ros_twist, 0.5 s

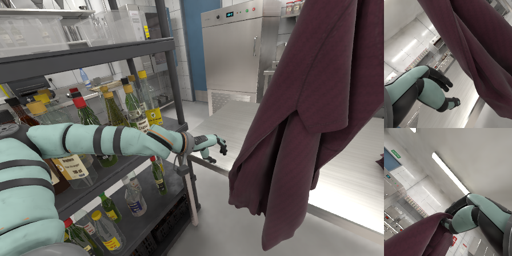R 515 49 602, 89 -1 -46, 46 0 89, 0, tips 13 37 102, 17 49 105, 5 48 105. L 509 258 174, 38 -18 -91, -82 39 -42, 26, tips 13 -20 105, 17 -59 106, 3 -58 105. Base. Head 38 20. Camera 180 59 502, 65 58 -49, 60 -79 -13

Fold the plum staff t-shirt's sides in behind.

right_twist: {linear: {x: 0.000, y: 0.000, z: 0.000}, angular: {x: 0.00, y: 0.00, z: 0.00}}
right_gripper: {position: 0.000}
right_thumb: {thumb_x: 0.000, thumb_y: 0.000, thumb_z: 0.000}
right_index: {index_x: 0.000, index_y: 0.000, index_z: 0.000}
right_middle: {middle_x: 0.000, middle_y: 0.000, middle_z: 0.000}
left_twist: {linear: {x: 0.000, y: 0.000, z: 0.000}, angular: {x: 0.00, y: 0.00, z: 0.00}}
left_gripper: {position: 0.050}
left_thumb: {thumb_x: 0.000, thumb_y: 0.022, thumb_z: 0.000}
left_index: {index_x: 0.001, index_y: -0.021, index_z: -0.001}
left_middle: {middle_x: 0.001, middle_y: -0.022, middle_z: 0.000}
cmd_vel: {linear: {x: 0.000, y: 0.000}, angular: {z: 0.000}}
head: {pan: 0.00, tilt: 0.00}
